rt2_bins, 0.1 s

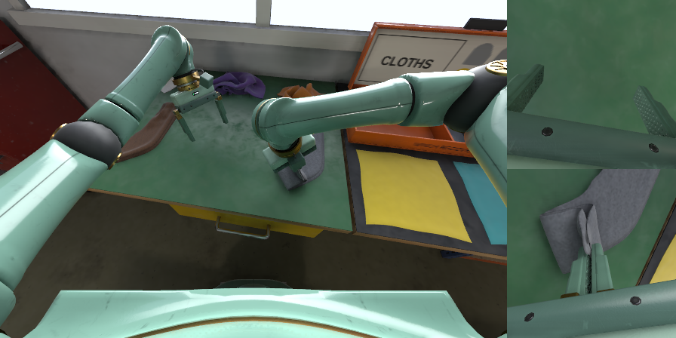R 448 -116 861, 15 -36 -92, 36 -85 39, 3. L 578 138 876, -33 -26 -91, -64 77 1, 109. Base. Head 0 57. Camera 169 0 1280, 54 0 -84, 0 -100 0

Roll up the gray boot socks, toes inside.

0 126 131 133 139 132 128 255 128 128 128 128 128 128 3 128 128 128 128 128
